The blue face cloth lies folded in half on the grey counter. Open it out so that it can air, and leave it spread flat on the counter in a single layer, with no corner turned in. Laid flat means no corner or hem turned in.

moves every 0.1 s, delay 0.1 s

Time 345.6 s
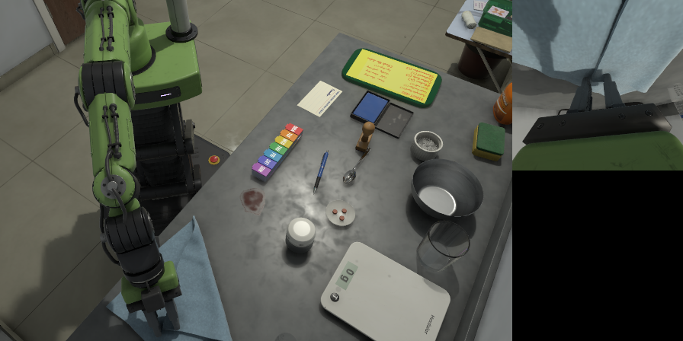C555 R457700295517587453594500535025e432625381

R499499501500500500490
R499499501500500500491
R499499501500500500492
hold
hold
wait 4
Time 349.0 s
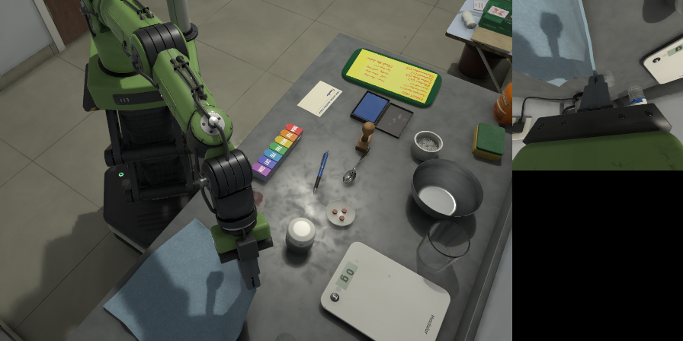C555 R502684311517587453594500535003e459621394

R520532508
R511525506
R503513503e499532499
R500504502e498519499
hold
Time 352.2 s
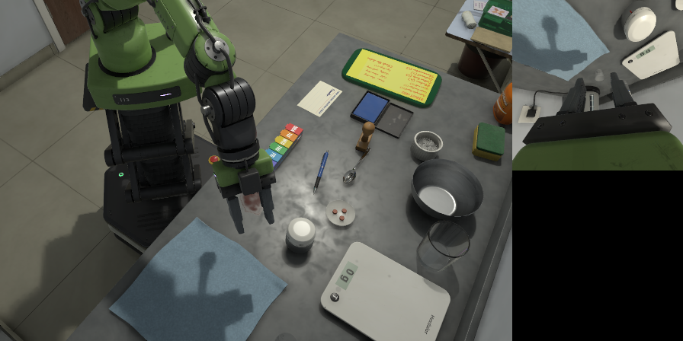C555 R499663331518587453594500535046e457585410

hold
hold
hold
hold
hold
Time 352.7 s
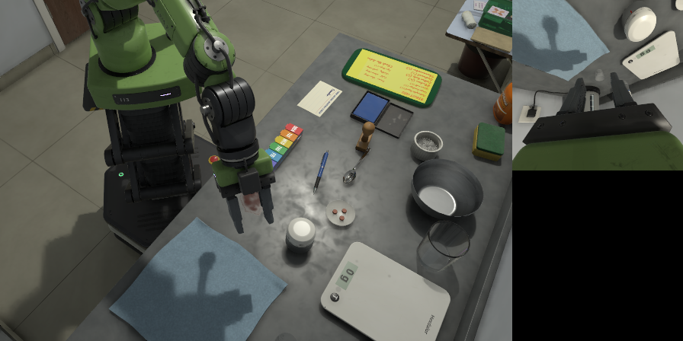C555 R499663331517587453594500535046e457585410

hold
hold
hold
hold
hold
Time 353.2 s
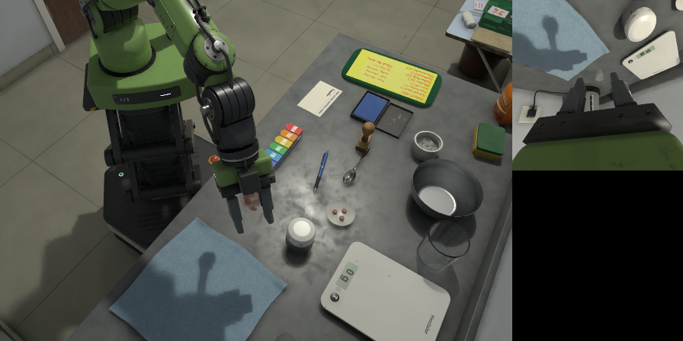C555 R499663331517587453594500535046e457585410

done
